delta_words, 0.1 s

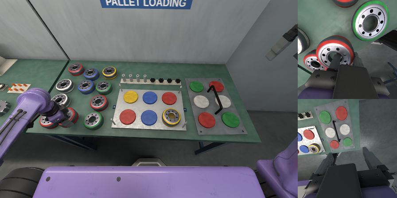R 490 264 355, 0 100 0, 100 0 0, 94. L -423 572 229, 1 100 -1, 64 -1 -77, 39. Base. Head 0 57. Camera 647, 0 84 54, 100 0 0

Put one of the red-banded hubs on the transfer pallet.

R right 0 L up 10 tipaway 0 close 11 B500500500
